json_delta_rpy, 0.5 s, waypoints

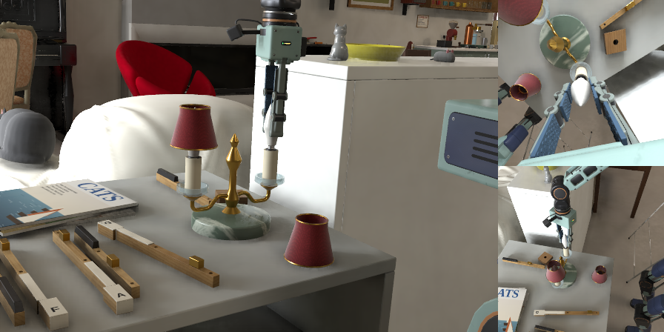R 598 106 194, 0 0 -100, 98 -19 -1, 33. Camera -404 650 384, 87 -43 -23, -43 -90 5

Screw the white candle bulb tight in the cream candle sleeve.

{"arm": {"position": {"x": -0.2, "y": 0.2, "z": -2.1}, "rotation": {"roll": -0.7, "pitch": 0.1, "yaw": -61.4}, "grip": 0.23}}
